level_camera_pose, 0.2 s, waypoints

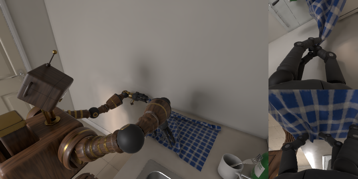R 140 641 596, -9 99 -10, 76 0 -64, 27, tips 0 -22 144, 23 97 134, 0 23 146, -23 97 133. L 103 617 1008, 88 0 -47, 24 86 44, 0, tips 0 -2 141, 23 13 140, 0 -14 150, -23 12 140. Camera 1569, -1 45 89, 100 2 0
R535660399491599490576500436027t500500500i500500500m500500500r500500500 L526654502588500453524586544000t500500500i500500500m500500500r500500500

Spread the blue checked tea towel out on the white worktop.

R535661399491599490576500436026i500501498m500499500r500501499 Lt500484489m500524489
